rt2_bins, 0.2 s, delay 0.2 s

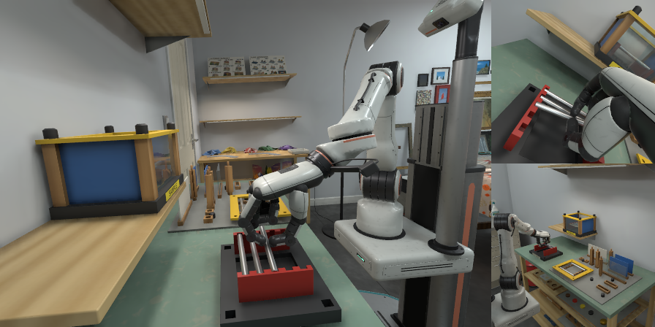R 534 348 83, 26 5 -96, 97 -1 26, 0, tips 25 53 154, 26 80 156, 9 64 89, -14 61 80, -31 60 72. Base. Camera 599 813 342, -7 -98 -18, -100 8 -5

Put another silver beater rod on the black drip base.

0 128 128 127 128 128 128 255 128 128 128 128 128 128 128 128 128 128 128 128 128 128 128 128 128 128
